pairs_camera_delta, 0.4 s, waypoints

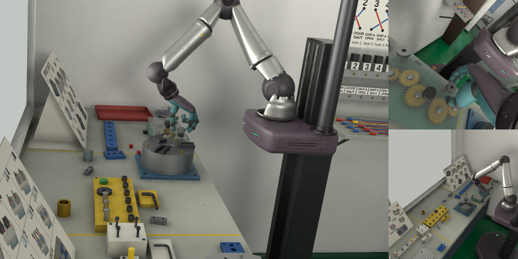R -47 -6 1889, -11 95 30, 95 1 30, 42, tips 15 18 124, 24 76 125, 6 75 126, -10 40 66, -22 39 60. Base. Camera 631, 11 -95 -30

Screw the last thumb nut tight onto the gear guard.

position x=+1 y=-1 z=+0 rotation rx=+4.1 ry=-35.5 rz=-11.2 grip=+1 thumb thumb_x=+0 thumb_y=+0 thumb_z=+0 index index_x=+0 index_y=+1 index_z=+0 middle middle_x=+0 middle_y=+0 middle_z=+0 ring ring_x=+0 ring_y=+0 ring_z=+0 little little_x=+0 little_y=+0 little_z=+0
